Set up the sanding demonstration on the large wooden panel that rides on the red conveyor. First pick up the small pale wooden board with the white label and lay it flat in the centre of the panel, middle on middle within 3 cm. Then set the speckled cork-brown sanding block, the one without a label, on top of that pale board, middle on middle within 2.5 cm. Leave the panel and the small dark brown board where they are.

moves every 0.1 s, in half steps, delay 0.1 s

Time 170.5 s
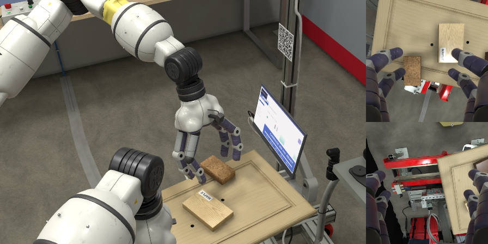C538 R466746418500600499478501598202t529383735i529616735m471616735r471384735e404674318 L505762527518595476423499436120t529573734i529427735m471428734r471572734e401651620

L516524571526500519500
L512530552521500515500
L507528526516498509500
L504520508
L500510503
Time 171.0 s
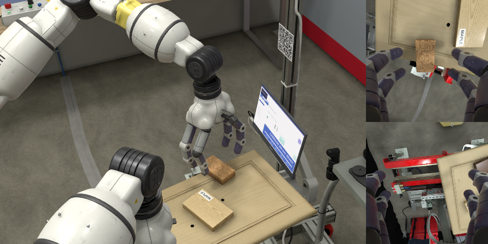C538 R466746418500600499478501597202t529383735i529616735m471616735r471384735e404674318 L508768540505599491424498435120t529573734i529427735m471428734r471572734e408651611

hold
hold
L500504500t500498500i500501500m500501500r500499500
L502520501t500488500i500512500m500512500r500488500
L502540504t500488500
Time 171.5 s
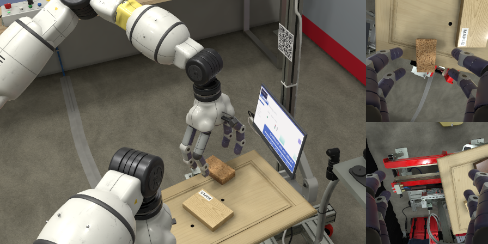C538 R466746418500600499478501598202t529383735i529616735m471616735r471384735e404674318 L508769541506600493424500435118t529572734i529428735m471428734r471572734e409651610

L502550504t500488500i500512500m500512500r500488500
L500548503500500500500t500488500i500512500m500512500r500488500
L497536503t500488500i500512500m500512500r500488500
L500522503t500488500i500512500m500512500r500488500
L500510503t500488500i500512500m500512500r500488500
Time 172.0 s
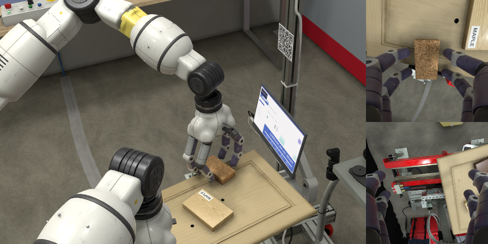C538 R466746418500600499478501598202t529383735i529616735m471616735r471384735e404674318 L508780541505600494424500435076t529550734i529448735m471448735r471552735e412655609

Lt500488500i500513500m500512500r500488500
Lt500498499i500505499m500504499r500496499
Lt500491497i500515496m500514496r500487496
Lt500481494i500528491m500527492r500474492
Lt500475492i500534488m500533489r500466489
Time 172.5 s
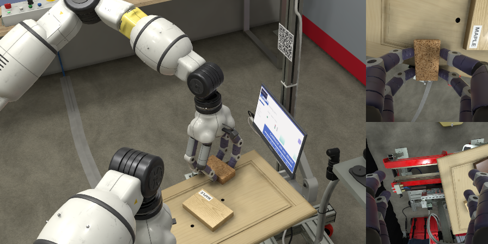C538 R466746418500600499478501598202t529383735i529616735m471616735r471384735e404674318 L508781542506600493424500435057t529541734i529458734m471459734r471542734e412655610

L500490500
L500478500
L500460494t500477493
L497450487
L496450476
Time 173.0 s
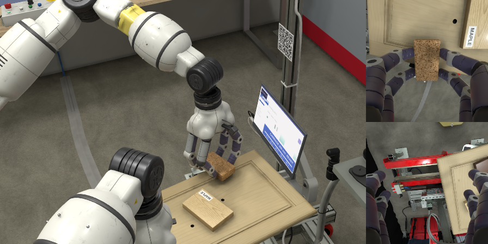C538 R466746418500600499478501598202t529383735i529616735m471616735r471384735e404674318 L508775541506600493424500435055t529540734i529459734m471459734r471540734e411654610

L493462474502500501500e501494493
L495480481e503504500
hold
L500500500
hold
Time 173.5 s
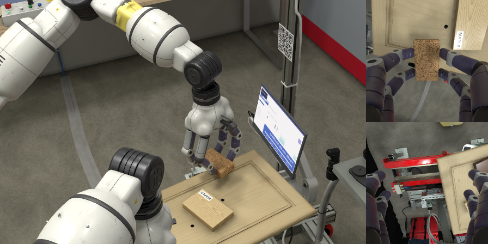C538 R466746418500600499478501598202t529383735i529616735m471616735r471384735e404674318 L507769537506600494424500435055t529540734i529459734m471459734r471540734e410651609

hold
hold
L497496485
L491492467
L485492440e514508486
L480494421e522512477
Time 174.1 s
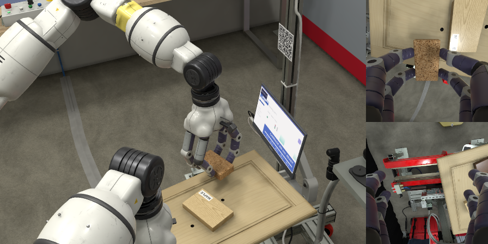C538 R466746418500600499478501597202t529383735i529616735m471616735r471384735e404674318 L506768532505600494424500435055t529540734i529459734m471459734r471540734e411651607

L479500407e526500457
L481498401500502500500e526496451
L482500404e532522465
L483504421e537548484
L486516436497502500500e535560496
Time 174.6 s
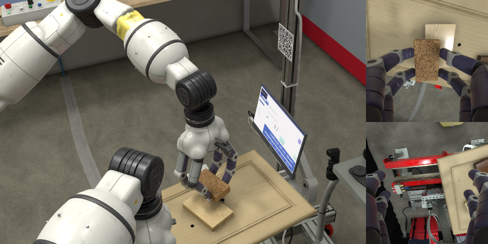C538 R465746417500600499478501598202t529383735i529616735m471616735r471384735e404674318 L501767508506600495424501436055t529540734i529459734m471459734r471540734e418653597

L486526452e528554500
L490534471e520544504
L496534486e513532506
L500530497e508522506
L500520500e505516507
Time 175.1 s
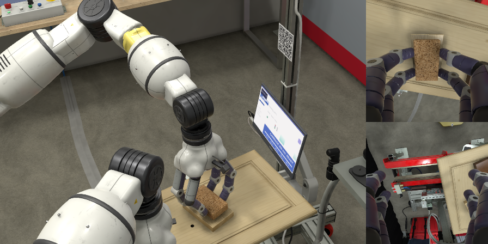C538 R466746418500600499478501598202t529383735i529616735m471616735r471384735e404674318 L498774499505600495423501436055t529540734i529459734m471459734r471540734e424664596

L500510500
hold
hold
hold
L502502501t500488497i500517496m500517496r500483496
Lt500501500i500501500m500501500r500499500
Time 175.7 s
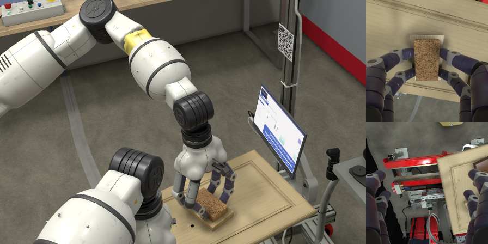C538 R466746418500600499478501598202t529383735i529616735m471616735r471384735e404674318 L498776499506600494423500436055t529540734i529459734m471459734r471540734e425666597

L500502500t500502500i500498500m500498500r500502500
L500500500t500504500i500496500m500496500r500504500
L498488499t500510500i500490500m500490500r500510500
L500470497t500523500i500477500m500477500r500523500
L500446497t500525500i500475500m500475500r500526500e493482499
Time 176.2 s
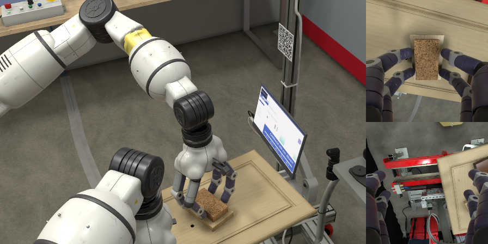C538 R466746418500600499478501598202t529383735i529616735m471616735r471384735e404674318 L498775499505600494423500436073t529549734i529451734m471451734r471549734e425666597

L496428499m500482500r500518500e489478501
L483418504e481470507
L467416511i500498500e473464517
L450422516e467464527
L439432517e465468533
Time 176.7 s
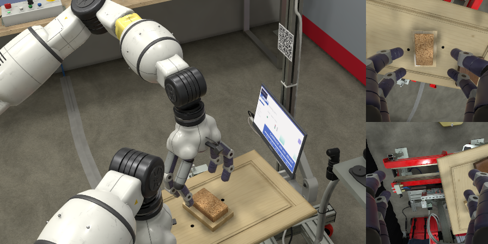C538 R466746418500600499478500598202t529383735i529616735m471616735r471384735e404674318 L494755500506600493423501436116t529571734i529429734m471429734r471570734e420659599

L432446519e465474536
L434454520e467478533
L449466514e476484522
L465478507e487490510
L483490501
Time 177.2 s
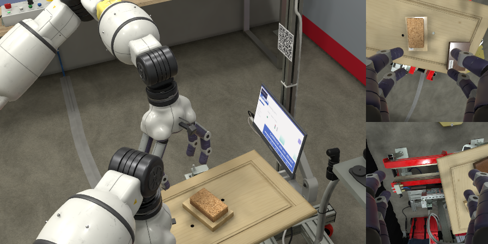C538 R465746418500600499478500598202t529383735i529616735m471616735r471384735e404674318 L478742504508599493423502436116t529571734i529429734m471429734r471571734e410652609

hold
L500500500
hold
hold
hold
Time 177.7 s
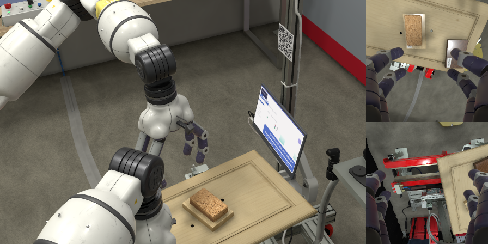C538 R466746418500600499478501598202t529383735i529616735m471616735r471384735e404674318 L477742504506600494423500436116t529571734i529429734m471429734r471571734e409651610

hold
hold
hold
hold
hold
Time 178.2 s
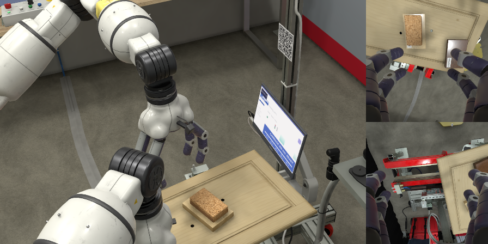C538 R466746418500600499478501598202t529383735i529616735m471616735r471384735e404674318 L477742504506600494423500436116t529571734i529429734m471429734r471571734e409651610

hold
hold
hold
hold
hold
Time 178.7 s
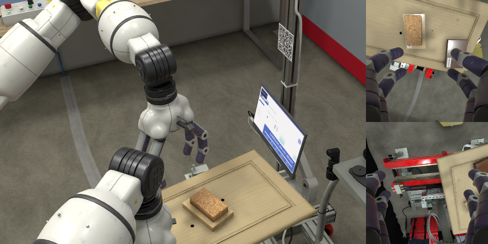C538 R466746418500600499478501598202t529383735i529616735m471616735r471384735e404674318 L477742504506600494423500436116t529571734i529429734m471429734r471571734e409651610

done
